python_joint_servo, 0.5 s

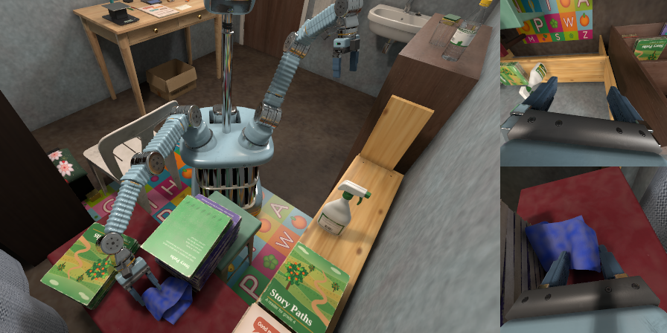R joints 22 74 6 26 25 54 100, 797 -321 503, 56 49 -67, 67 -74 0, 56. L joints -4 -27 -3 74 -33 110 10, 206 452 1010, 29 17 -94, -50 87 0, 94. Torso joints 253. Camera 1108 -85 1476, -66 14 -73, 13 99 7
right.servo_j([0.385, 1.300, 0.097, 0.459, 0.433, 0.951, 1.743])
right.gripper.move(0.056)
left.servo_j([-0.073, -0.470, -0.055, 1.291, -0.581, 1.926, 0.171])
left.gripper.move(0.094)
torso.move(0.253)

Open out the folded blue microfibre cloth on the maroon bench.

right.servo_j([0.388, 1.358, 0.101, 0.415, 0.437, 0.938, 1.728])
left.servo_j([-0.073, -0.469, -0.054, 1.292, -0.581, 1.926, 0.171])
